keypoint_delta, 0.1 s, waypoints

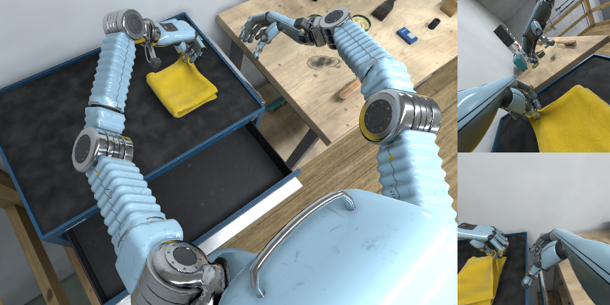R 119 625 609, -58 73 -35, -35 16 92, 70, tips 16 46 128, 25 132 127, 7 132 128, -11 133 123, -28 136 106. L -60 688 608, -1 100 -1, -76 -2 -65, 0, tips 16 -79 126, 26 -92 127, 6 -94 128, -11 -90 123, -27 -93 106. Camera 1709, 8 91 40, 100 -9 0

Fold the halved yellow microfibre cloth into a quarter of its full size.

R500500500502499496499500504t500500500i500500500m500500500r500500500l500500500 L502514500500500501500500501t503477490i496515494m499509497r500500500l500500500
